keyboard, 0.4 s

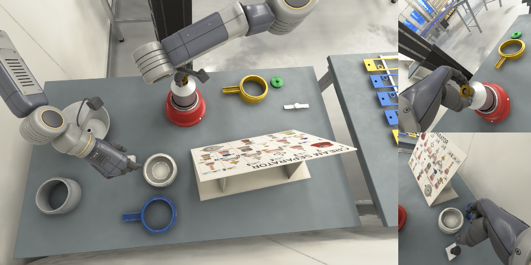R -189 619 135, 18 96 20, 72 1 -69, 34, tips 15 13 125, 15 81 126, 6 43 74, -10 40 66, -22 39 60. L -40 575 384, 0 100 0, -30 0 -95, 30, tips 15 -25 124, 24 -68 125, 6 -70 125, -10 -43 56, -22 -41 51. Base. Camera 791, 2 94 33, 100 -2 0

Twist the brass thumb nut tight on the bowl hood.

R> x1 L> w1 q30 z6 thumb 1 10 2 index 0 -6 1 middle 0 -7 1
